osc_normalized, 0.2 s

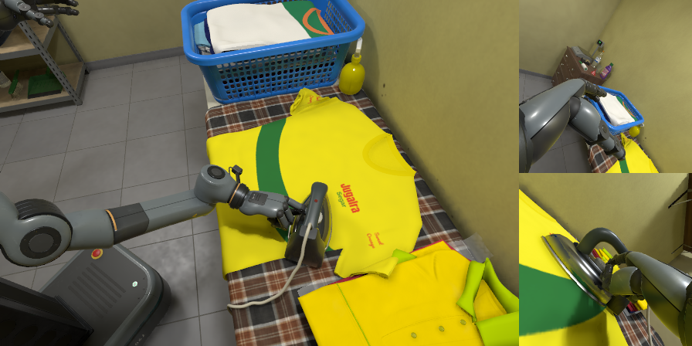R 477 -619 37, 2 -56 -83, 28 -79 54, 0, tips 35 77 95, 30 111 120, 6 40 65, -13 37 59. L 511 33 414, 50 -83 -27, -86 -51 -1, 96, tips 17 13 122, 29 -106 124, 6 -107 125, -18 -107 121. Camera 181 -771 711, 47 37 -80, 55 -83 -6

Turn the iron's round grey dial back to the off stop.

[-0.017, 0.032, -0.003, 0.000, 0.000, 0.000, 1.00, 0.000, 0.000, 0.000, 0.000, 0.000, 0.000, 0.000, 0.000, 0.000, 0.000, 0.000, 0.000, 0.000, 0.000, 0.000, 0.000, 0.000, 0.000, -1.00, 0.000, 0.000, 0.000, 0.000, 0.000, 0.000, 0.000, 0.000, 0.000, 0.000, 0.000, 0.000]
